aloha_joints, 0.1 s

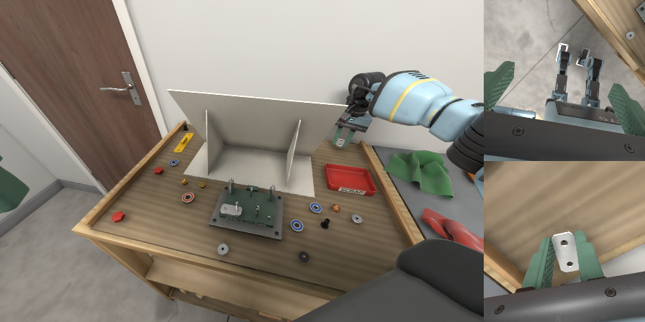R joints 123 56 -96 54 -87 89 -129, 584 -557 909, 0 0 -100, 80 60 0, 25. L joints 150 38 -68 113 132 -114 90, 328 161 1198, 0 0 -100, 0 -100 0, 110. Torso joints 380. Base. Camera 204 -28 1290, 71 -25 -66, -33 -94 0
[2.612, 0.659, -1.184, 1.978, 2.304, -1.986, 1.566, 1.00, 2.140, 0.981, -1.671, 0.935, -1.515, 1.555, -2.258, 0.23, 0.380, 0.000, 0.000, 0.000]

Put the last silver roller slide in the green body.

[2.612, 0.658, -1.184, 1.978, 2.304, -1.986, 1.567, 1.00, 2.203, 1.103, -1.693, 1.183, -1.492, 1.595, -2.106, 0.00, 0.380, 0.000, 0.000, 0.000]
